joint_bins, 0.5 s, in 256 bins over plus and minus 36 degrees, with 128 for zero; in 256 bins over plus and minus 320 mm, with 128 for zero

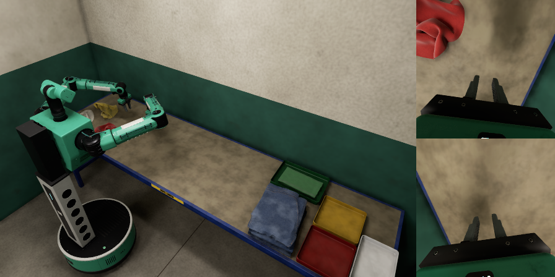R joints 99 30 -105 88 91 -75 -32, 672 -135 173, 14 1 -99, -99 -1 -14, 30. L joints 95 34 -99 90 87 -79 -33, 669 165 171, 14 0 -99, 99 1 14, 30. Torso joints 634. Base. Camera -599 -1511 1470, 64 44 -63, 57 -82 0

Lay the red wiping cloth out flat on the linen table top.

128 128 128 128 128 128 128 69 128 128 128 128 128 128 128 71 128 126 146 128
